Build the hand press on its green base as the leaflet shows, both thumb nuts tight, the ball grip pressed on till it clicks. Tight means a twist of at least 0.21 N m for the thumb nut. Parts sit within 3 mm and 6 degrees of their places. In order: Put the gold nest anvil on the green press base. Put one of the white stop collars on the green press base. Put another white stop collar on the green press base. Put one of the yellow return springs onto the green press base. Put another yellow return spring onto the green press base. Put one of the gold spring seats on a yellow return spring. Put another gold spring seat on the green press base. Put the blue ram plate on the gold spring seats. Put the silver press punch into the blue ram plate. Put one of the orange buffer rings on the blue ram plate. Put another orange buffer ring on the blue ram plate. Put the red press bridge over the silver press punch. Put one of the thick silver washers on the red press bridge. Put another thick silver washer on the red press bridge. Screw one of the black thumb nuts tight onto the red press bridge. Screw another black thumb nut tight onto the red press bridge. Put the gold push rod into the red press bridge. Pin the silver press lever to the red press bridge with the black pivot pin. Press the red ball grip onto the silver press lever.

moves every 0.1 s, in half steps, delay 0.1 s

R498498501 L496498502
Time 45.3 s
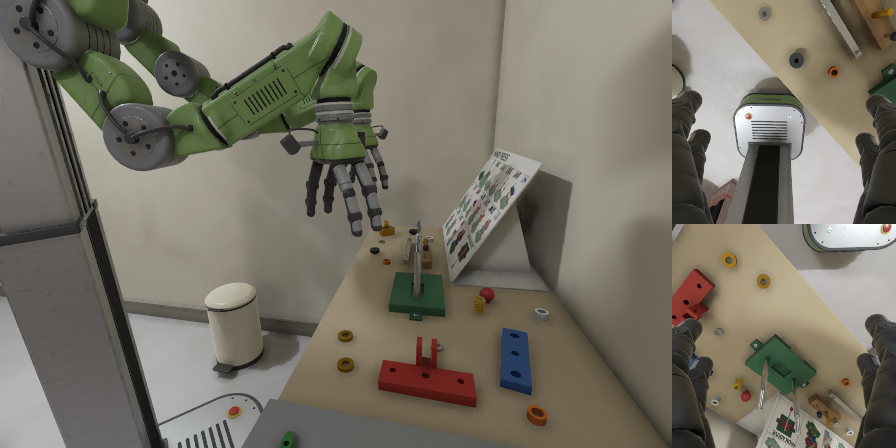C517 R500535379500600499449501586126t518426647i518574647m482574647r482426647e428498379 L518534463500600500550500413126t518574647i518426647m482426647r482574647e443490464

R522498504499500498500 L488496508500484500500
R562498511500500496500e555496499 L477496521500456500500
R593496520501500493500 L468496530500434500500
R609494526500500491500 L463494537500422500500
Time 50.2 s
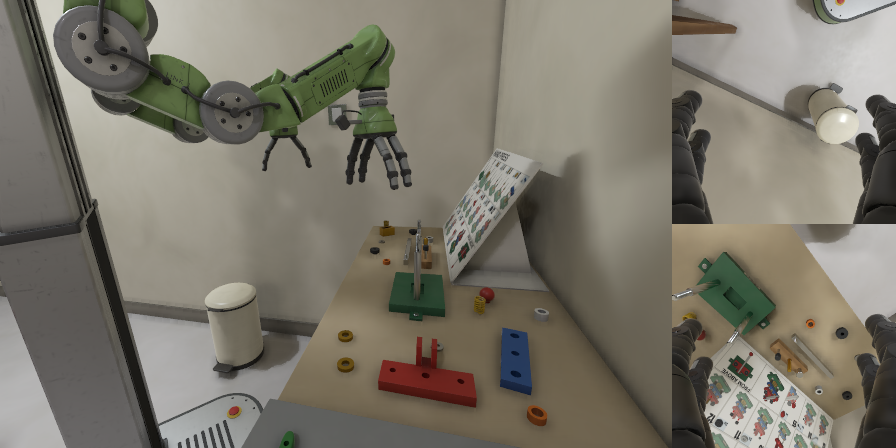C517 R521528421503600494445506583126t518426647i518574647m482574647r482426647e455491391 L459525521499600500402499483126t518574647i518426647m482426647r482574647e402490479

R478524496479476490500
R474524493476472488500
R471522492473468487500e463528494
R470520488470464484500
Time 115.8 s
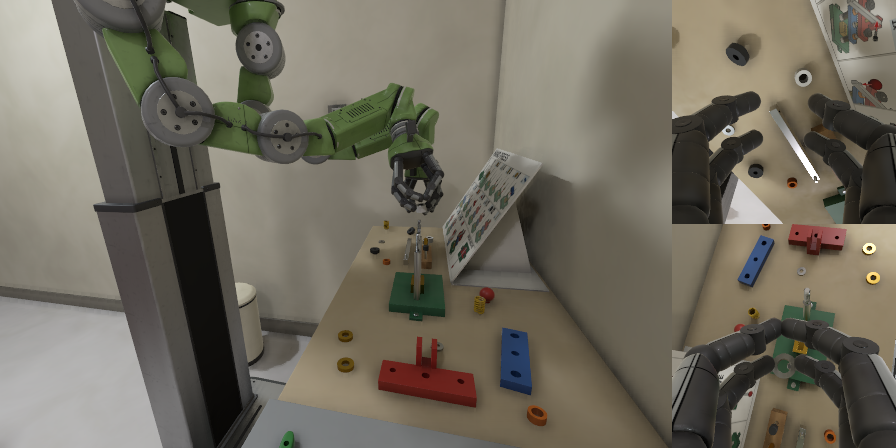C517 R542537406508578438400510500000t518493643i518505643m482516646r482484646e472501407 L563560479500600499568500427037t519526646i518473647m482474647r482526646e487509476

R498518501t500503498i500495497
hold
Rt500503499i500495498r500516494
Rt500504499i500494498m500482493r500518493
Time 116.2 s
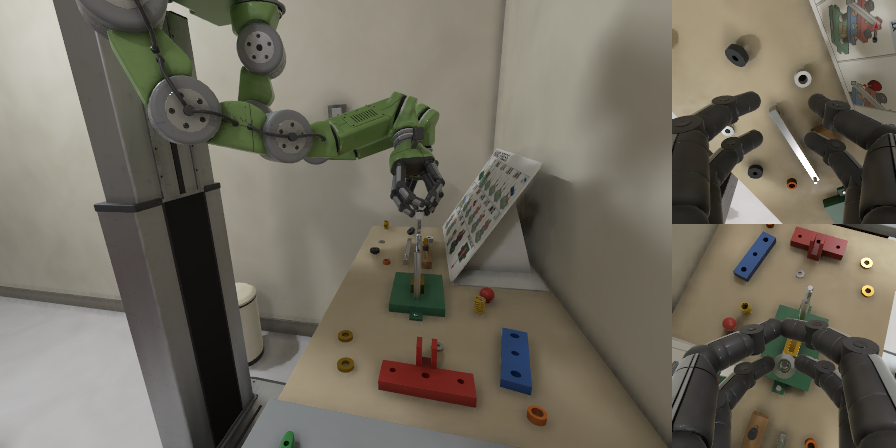C517 R542540406504576436400501494000t518492643i518504642m482516646r482484646e474501408 L563560479500600499568500427037t519526646i518473647m482474647r482526646e487509476

R497498499500500500500t500505498i500493497m500481492r500519492
hold
Rt500504498i500495497m500483493r500517493
R496500497
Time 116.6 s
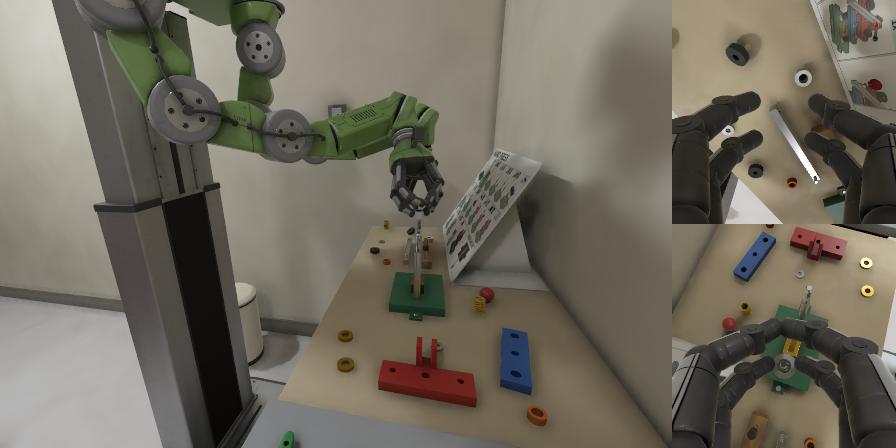C517 R542540406504576436400501494000t518492644i518504643m482516646r482484646e474501408 L563560479500600499568500427037t519526646i518473647m482474647r482526646e487509476

R496502497i500496498m500484494r500516494
R498502496t500503499e502494499
R500502496
R498506496
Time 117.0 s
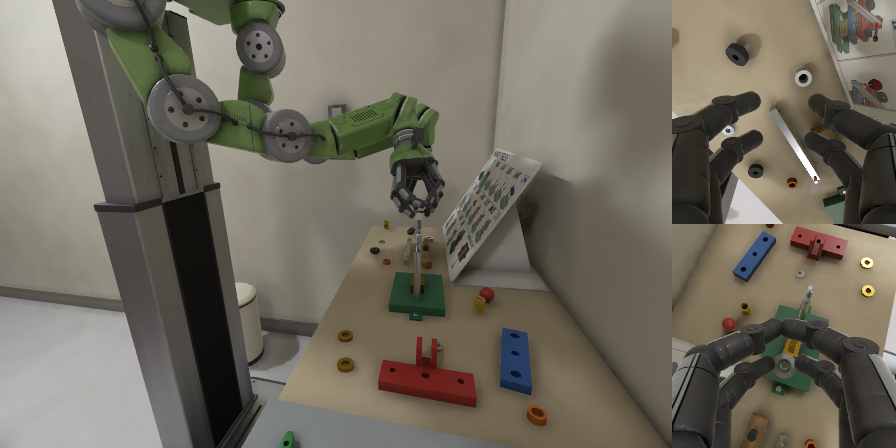C517 R542540406504576435400500494000t518492644i518505642m482516646r482484646e474501408 L563559479500600499568500427037t519526646i518473647m482474647r482526646e486509476

R497516499
R497526499i500496498r500515494
R496542500i500497498m500485494
R495544498
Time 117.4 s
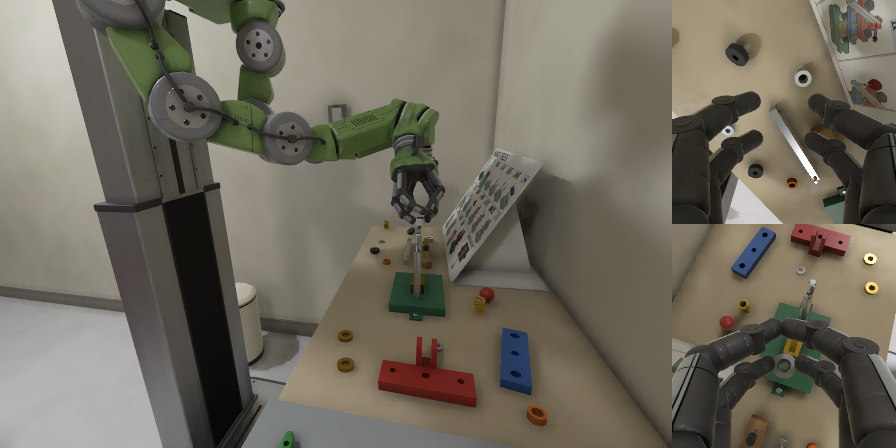C517 R542545406504576435400500494000t518492644i518505642m482516646r482484646e474502408 L563560479500600499568499427037t519526646i518473647m482474647r482526646e486508476

R496530497t500502499i500497499
R497516499
R497512499
R499524498i500496498
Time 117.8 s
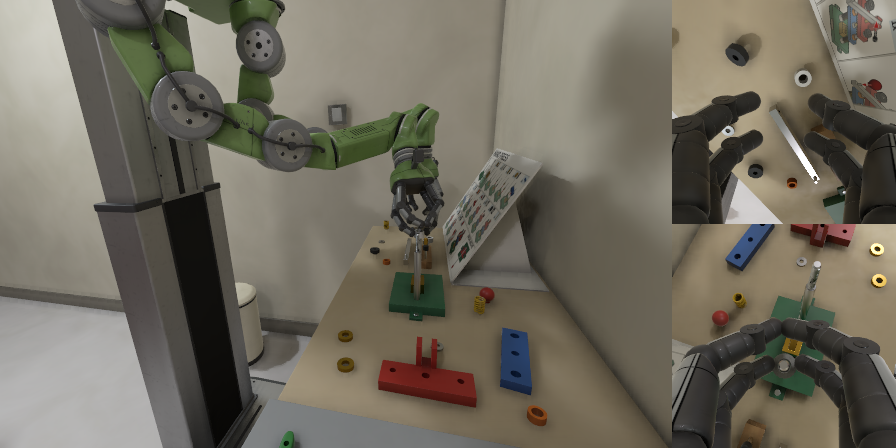C517 R542551406504576435400500494000t518492644i518505643m482516646r482484646e473505408 L563560479500600499568500427037t519526646i518473647m482474647r482526646e486508476

R501542497
R498560496
R498570496
R499574498t500503498m500484494
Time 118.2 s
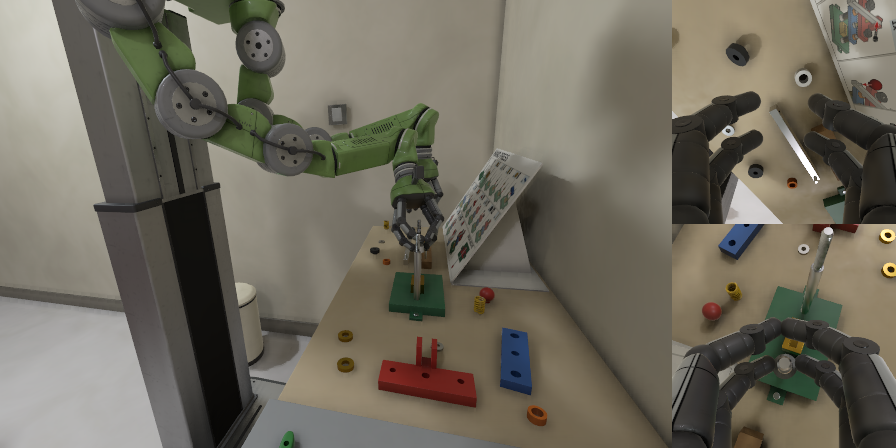C517 R542561406504576435400500494000t518492644i518505642m482516646r482485646e474507408 L563560479500600499568499427037t519526646i518473647m482474647r482526646e486508476

R499572498i500496498r500515494
R497558499
R497536499t500504498i500494497m500482492r500516493
R498518501t500506498i500493497m500480492r500518493
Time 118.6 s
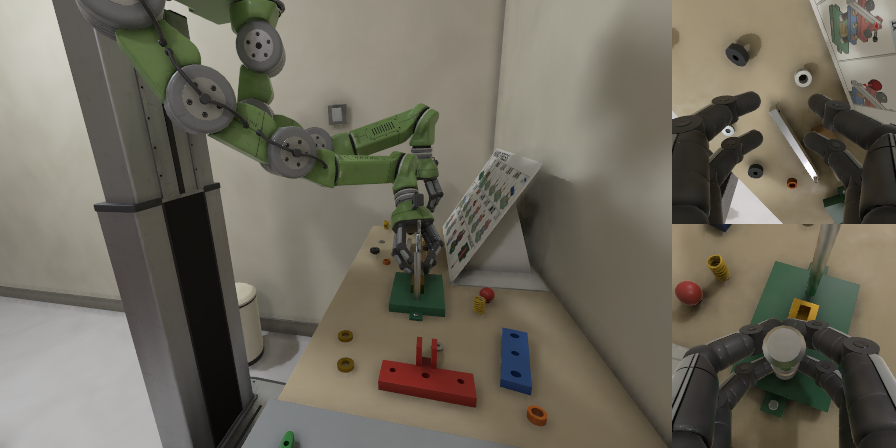C517 R543574406504576435400500494000t518492643i518505642m482517646r482485646e475509409 L563560479500600499568500427037t519526646i518473647m482474647r482526646e486508476

Rt500506497i500492496m500479491r500519492
R497500499
hold
Rt500505498i500493497m500480492r500518493
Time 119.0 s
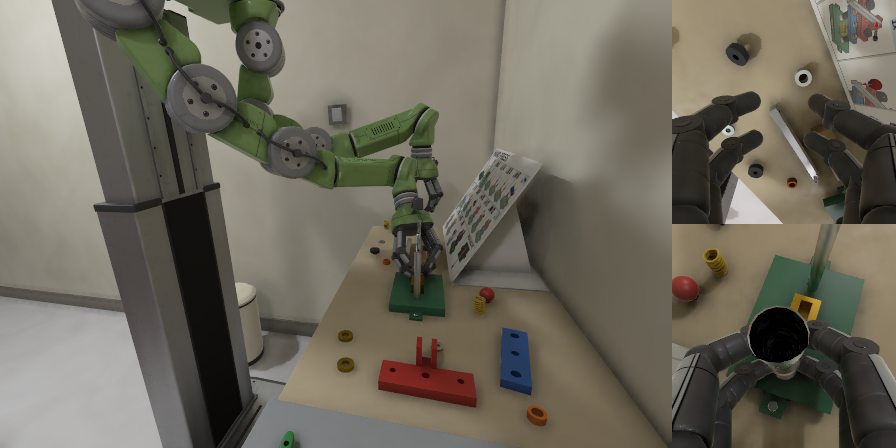C517 R543575406504576435400501494000t518493643i518505642m482516646r482485645e475509409 L563559479500600499568499427037t519526646i518473647m482474647r482526646e486508476

Rt500502499i500496498m500483493r500515494
Rt500494501i500506501m500493497r500505498
Rt500486503i500516504m500504500r500495501
Rt500485503i500518504m500507500r500492501
Rm500507501r500491501
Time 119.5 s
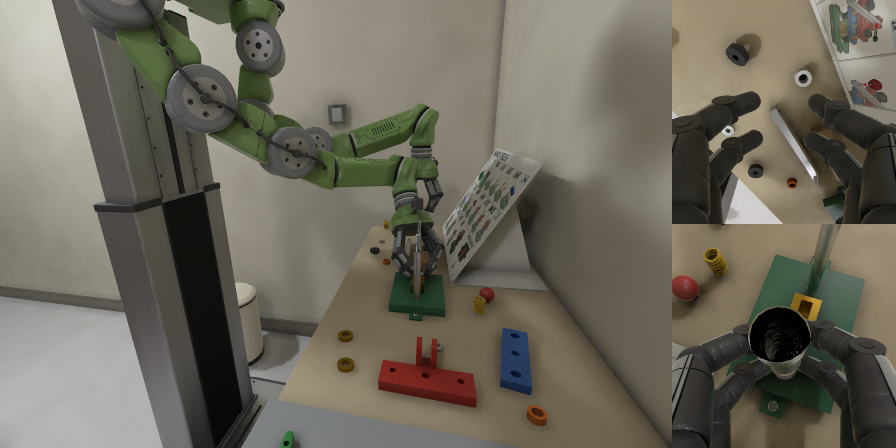C517 R543576406504576436400501494014t518483645i518513644m482519646r482483646e475509409 L563560479500600499568500427037t519526646i518473647m482474647r482526646e486508476

Rm500507501
Rr500495501
Rr500496501
R497498499
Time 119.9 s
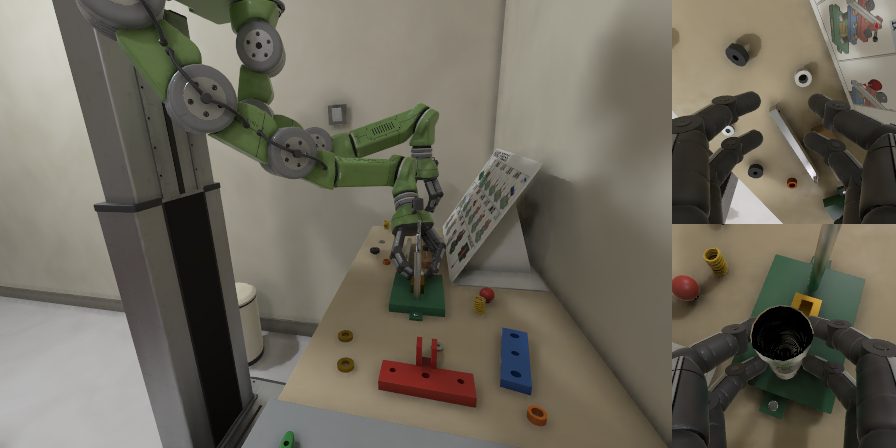C517 R543575406504576436400501494031t518476647i518523646m482524646r482476647e475509409 L563560479500600499568500427037t519526646i518473647m482474647r482526646e486508476

R497496499
R497478499r500498500
R496450500m500499500r500501500
R496420500m500498500r500502500
R495400498
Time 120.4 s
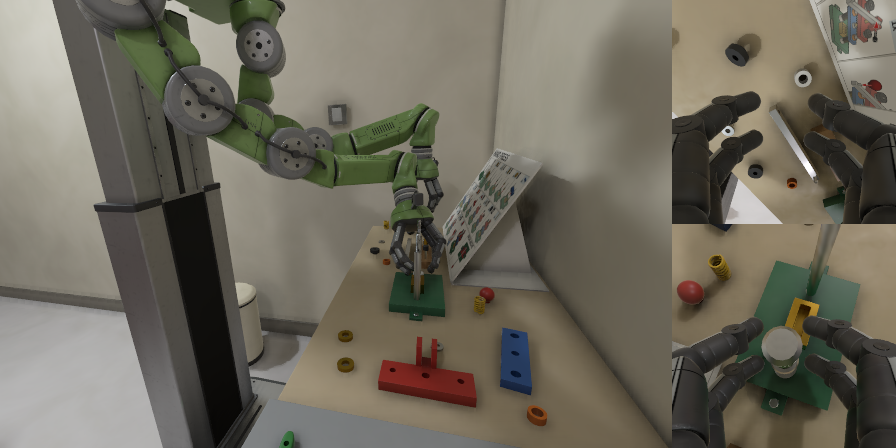C517 R542571406504577436400501494031t518476647i518523646m482526647r482474647e474509408 L563560479500600499568500427037t519526646i518473647m482474647r482526646e486508476

R495388498499500498500r500502500
R497386499500502496500
R498398487506516486500
R494420465514536475500 L497498499502500499500i500501500
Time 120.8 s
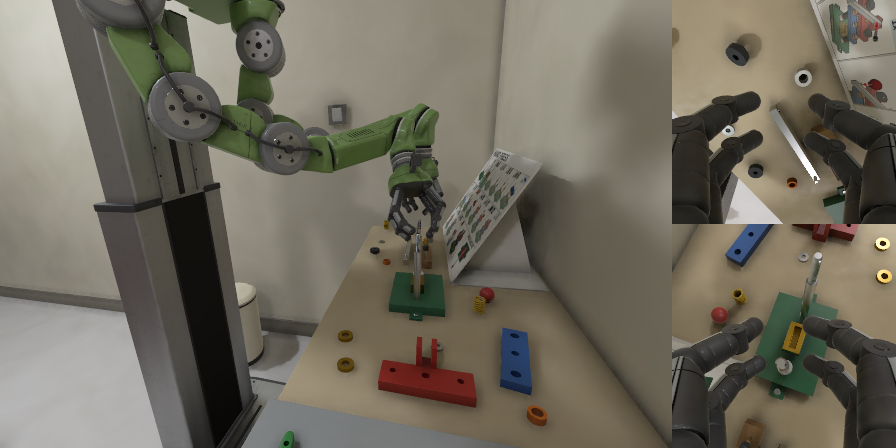C517 R542550406506577436400503493031t518476647i518523646m482524647r482476647e472506407 L563560479500600499568500427037t519526646i518473647m482474647r482526646e486508476

R486450445521556470500 L504508498513500487500
R481474431526570471500 L513520495531500469500
R477490428529574474500 L521532492547500452500
R476496429531576478500 L527538491557500440500
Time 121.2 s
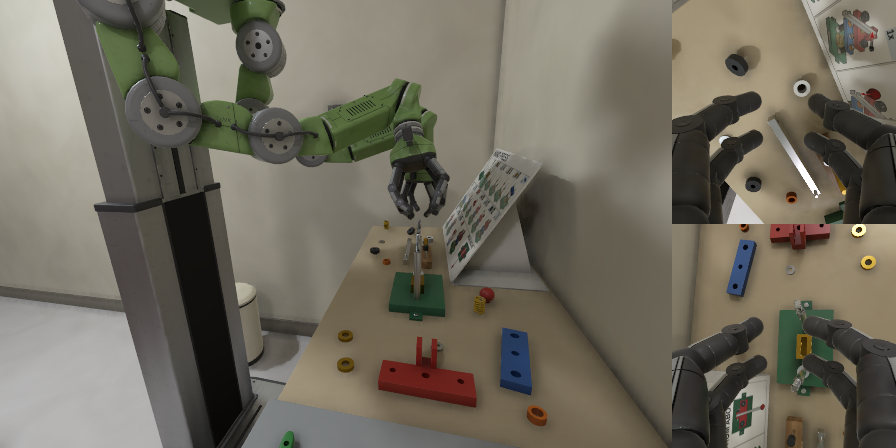C517 R540539397502584446406520529031t518476647i518523646m482524647r482477647e470500400 L565562480509599509568500427037t519526646i518474647m482474647r482526646e482512474

R476496429530576480500 L524542490552500443500
R477496427530576480500 L518546491538502456500
R476498425529576483500 L513534494521502471500
R478498426529578486500 L504516496511502486500
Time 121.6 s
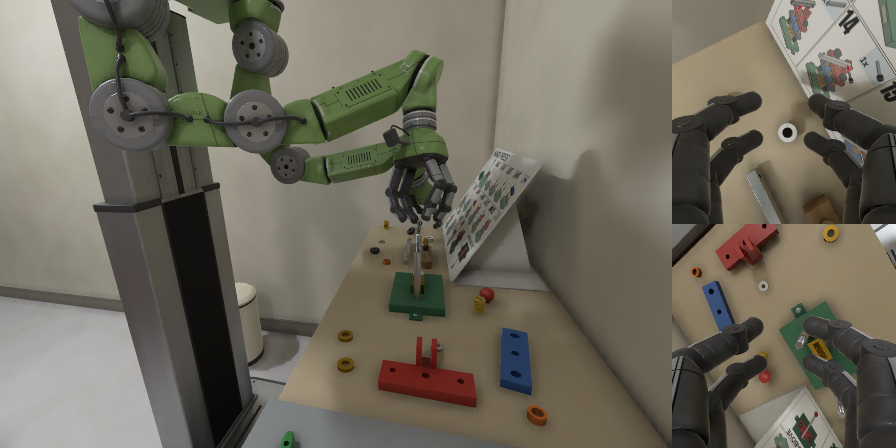C517 R535538383493595468439521577031t518476647i518523646m482524647r482477647e466495388 L571570479542581541568501427036t519526646i518474647m482474647r482526646e469521471

R476498425526578489500 L499502498
R474498426524580495500
R472498427521580496500e488490459
R473496429517580498500e490502462
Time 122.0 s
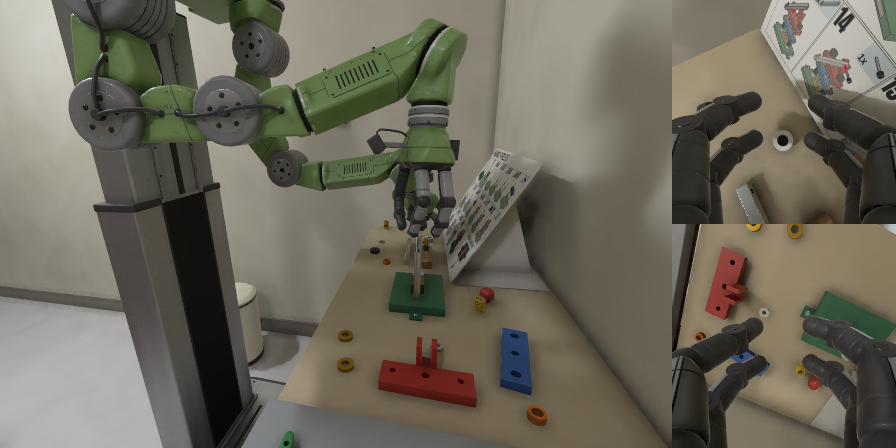C517 R530538369490599493492507599031t518476647i518523646m482524647r482477647e461490378 L572572479547577544568501427036t519526646i518474647m482474647r482526646e467523471

R473498429513582498500e487508464
R476498429511582499500e486504467
R473500429506584499500e484506472
R473498429503584501500e485510474 Le502500499
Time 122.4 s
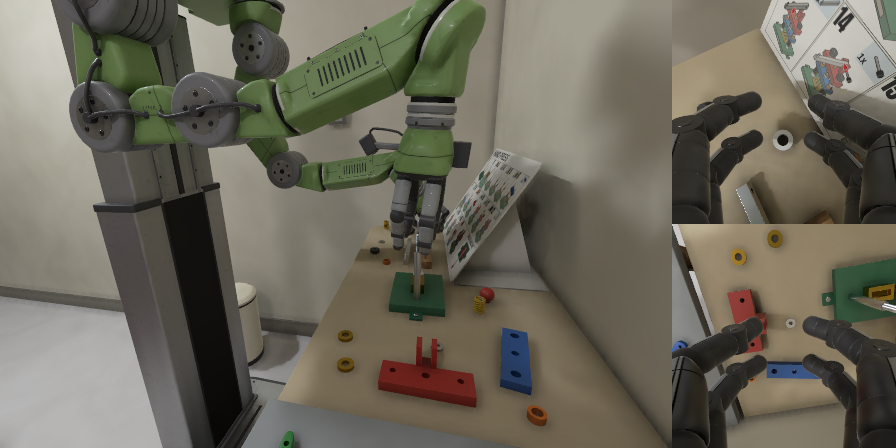C517 R525538353493599510555495584031t518476647i518523646m482524647r482477647e457491369 L572572479547577544568500427036t519526646i518474647m482474647r482526646e467524471

R474498430500582504500e488506477
R477498431497582508500e497498477
R477500431495582507500e493502481
R476500434490582503500e488512486 Le502500499
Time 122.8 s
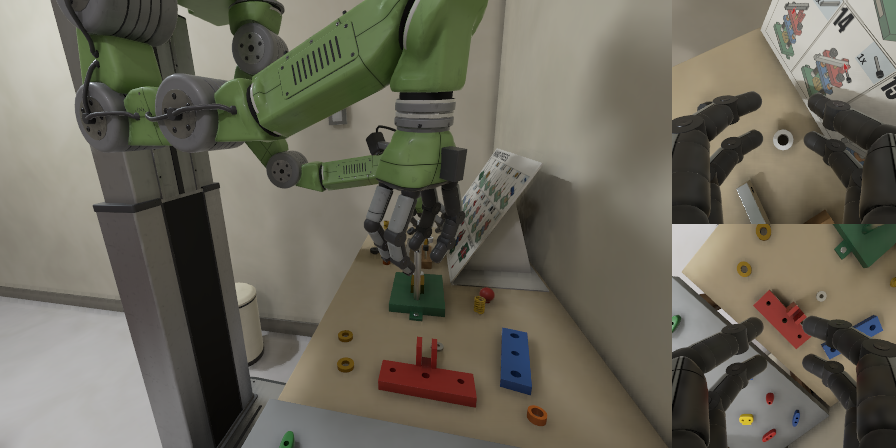C517 R521538340496599514589497545031t518476647i518523646m482524647r482477647e455492366 L572572479547577544568500427036t519526646i518474647m482474647r482526646e467523471

R473500433487582500500e482512491
R472500431485582501500e488512490 Le502496499
R474516435486576503500e491520491 Le502496499
R478540446488566504500
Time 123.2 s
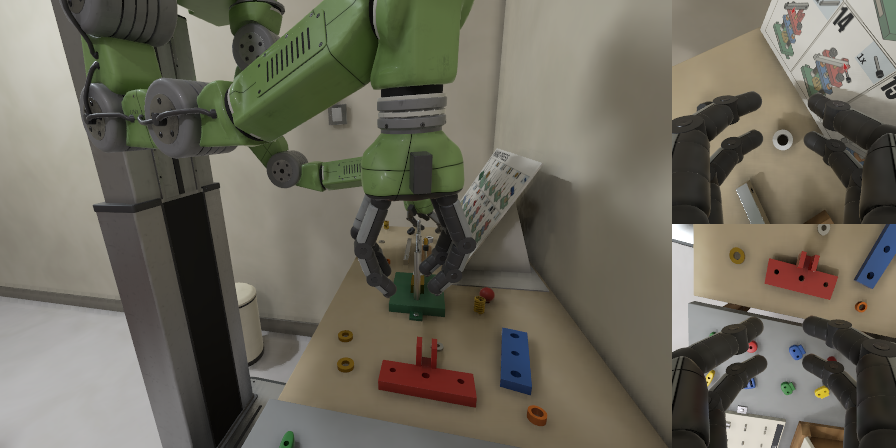C517 R516538325501600507599500488031t518476647i518523646m482524647r482477647e452494363 L572572479547577544568500427036t519526646i518474647m482474647r482526646e467523471

R485558465490546503500
R492566484495522503500
R498568496
R500568500
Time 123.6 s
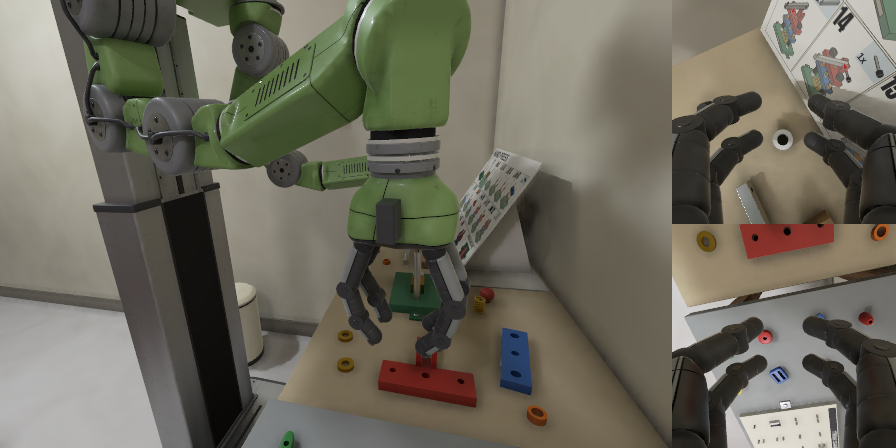C517 R513549317500600501589501455031t518476647i518523646m482524647r482477647e451500362 L572572479547577544568500427036t519526646i518474647m482474647r482526646e467523471

R500550500
R498524501500500500500
hold
hold
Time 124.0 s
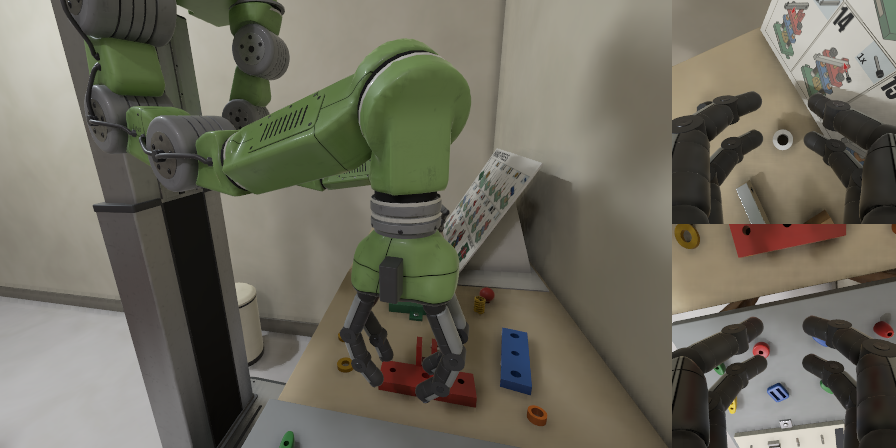C517 R513559317499600501589501455031t518476647i518523646m482524647r482477647e451504362 L572572479547577544568500427036t519526646i518474647m482474647r482526646e467523471

hold
hold
R499498503
R500498504 L499500503
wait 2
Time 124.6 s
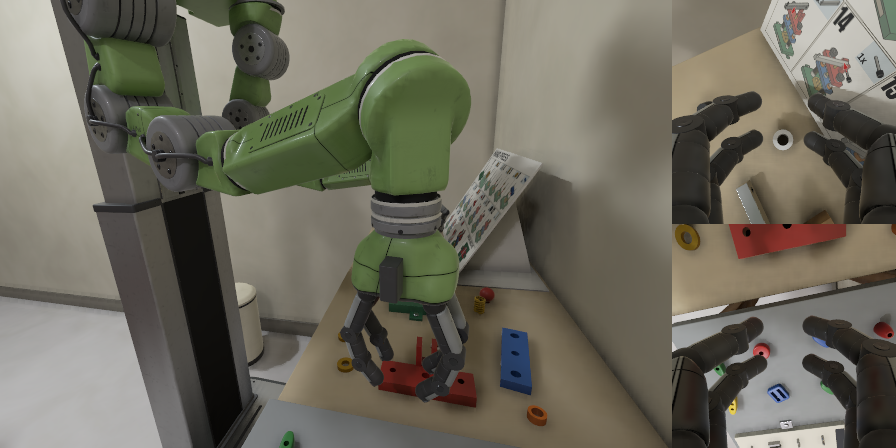C517 R513559317499600501589501455031t518476647i518523646m482524647r482477647e451504362 L572572479547577544568500427036t519526646i518474647m482474647r482526646e467523471

L498502501
L498520501
L498538501
L498536501
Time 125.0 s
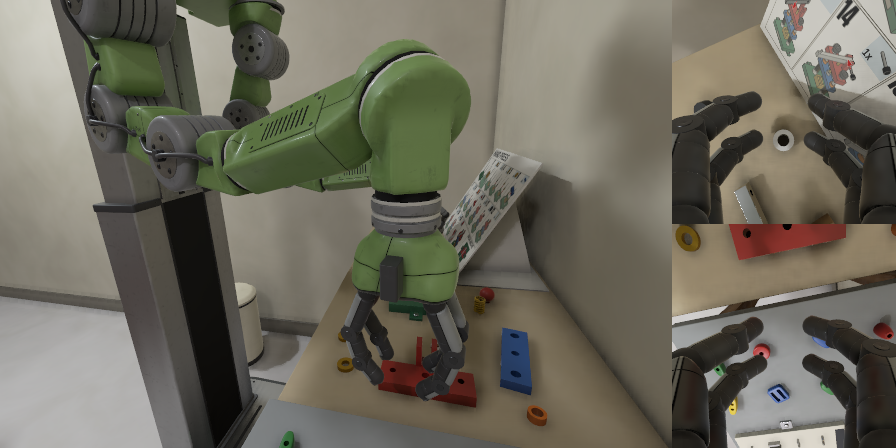C517 R513559317499600501589501455031t518476647i518523646m482524647r482477647e451504362 L572575479547577544568501427036t519526646i518474647m482474647r482526646e467523471

L498522501t500498501i500503500m500503500r500498501
L498512501t500493501i500509500m500509500r500492501
L498506501t500489500i500512500m500512500r500488500
Lt500498499i500503499m500503499r500497499
